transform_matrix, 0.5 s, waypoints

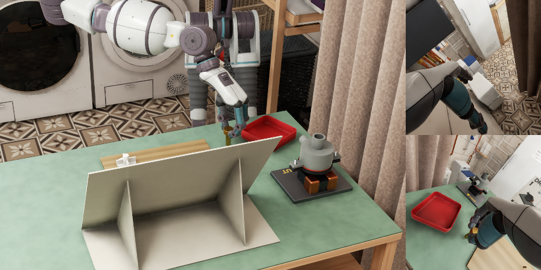R 676 -89 68, 0 0 -100, 83 56 0, 15, tips 22 41 153, 33 72 154, 9 80 155. L 573 776 198, 0 0 -100, -100 0 0, 119, tips 21 13 152, 30 -130 154, 6 -130 154. Camera 2231 -368 1035, -84 11 -53, 12 99 2
right matrix: -0.560 0.828 0.001 0.676 0.828 0.560 -0.003 -0.089 -0.003 -0.001 -1.000 0.068; gripper: 0.015; thumb: 0.022 0.041 0.153; index: 0.033 0.072 0.154; middle: 0.009 0.080 0.155
left matrix: 0.000 -1.000 -0.001 0.573 -1.000 0.000 -0.001 0.776 0.001 0.001 -1.000 0.198; gripper: 0.119; thumb: 0.021 0.013 0.152; index: 0.030 -0.130 0.154; middle: 0.006 -0.130 0.154

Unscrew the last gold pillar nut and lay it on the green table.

right matrix: -0.559 0.829 0.000 0.675 0.829 0.559 -0.003 -0.089 -0.002 -0.001 -1.000 0.057; gripper: 0.016; thumb: 0.021 0.040 0.153; index: 0.033 0.073 0.153; middle: 0.009 0.081 0.155
left matrix: 0.000 -1.000 0.000 0.572 -1.000 0.000 0.000 0.776 0.000 0.000 -1.000 0.199
